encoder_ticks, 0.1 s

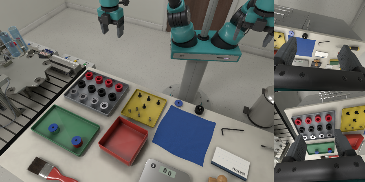R joints 14 13 85 -20 76 8, 512 -549 288, 3 -1 -100, 33 94 0, 65. L joints -37 31 80 -16 81 21, 574 -4 319, 0 0 -100, 35 94 0, 94. Camera 1213 -367 731, -64 -8 -76, -10 100 -2
2210,2193,3016,1822,2914,2143,65,1624,2402,2958,1867,2975,2289,94

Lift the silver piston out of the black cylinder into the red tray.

2164,2185,3087,1808,2841,2188,26,1648,2377,2985,1862,2968,2267,94
